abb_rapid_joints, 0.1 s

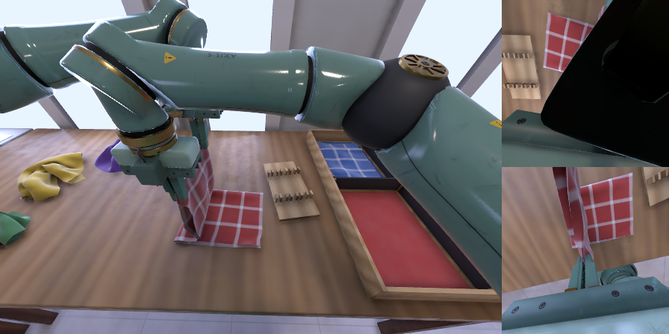R joints 123 -12 -86 79 -114 115 57, 436 139 175, 3 0 -100, -7 -100 0, 3. L joints 127 24 -96 80 -111 121 12, 572 118 201, -6 1 -100, 6 100 0, 2. Torso joints 176. Base. Head 0 42. Camera 227 0 433, 74 0 -67, 0 -100 0
T_ROB_R: MoveAbsJ [123.1,-11.9,-86.2,78.7,-113.8,114.5,57.4], vmax, fine, tool0;
T_ROB_R: g_MoveTo 2.8;
T_ROB_L: MoveAbsJ [126.9,23.6,-95.6,80.2,-111.2,120.8,12.0], vmax, fine, tool0;
T_ROB_L: g_MoveTo 2.3;
Set_torso [175.6];
Set_base [0.0,0.0,0.0];
Set_head [0.0,42.0];

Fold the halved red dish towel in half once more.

T_ROB_R: MoveAbsJ [122.9,-12.0,-84.3,77.7,-113.7,113.2,57.9], vmax, fine, tool0;
T_ROB_R: g_MoveTo 0.0;
T_ROB_L: MoveAbsJ [129.4,23.6,-98.0,79.7,-111.8,123.0,9.2], vmax, fine, tool0;
T_ROB_L: g_MoveTo 0.0;
Set_head [0.1,42.0];
